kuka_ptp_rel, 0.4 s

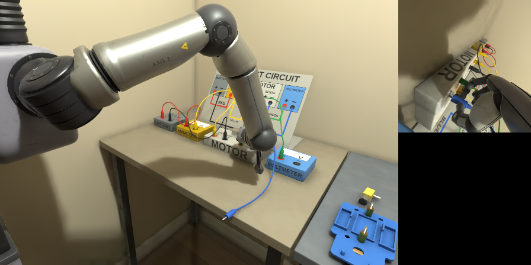R joints 120 28 -11 90 -83 58 -45, 590 -264 64, 89 -1 -46, 2 100 0, 2, tips 15 27 90, 19 47 92, 6 38 53, -9 36 47. Torso joints 734. Base. Camera -87 -581 404, 71 58 -39, 64 -77 1

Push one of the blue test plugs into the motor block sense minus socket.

PTP_REL {A1 -0.01, A2 -0.03, A3 0.04, A4 0.06, A5 0.07, A6 -0.05, A7 -0.11}
GRIP(0.0)
SET_thumb({thumb_x 0.8, thumb_y -0.8, thumb_z 0.6})
SET_index({index_x 0.3, index_y 1.0, index_z 0.2})
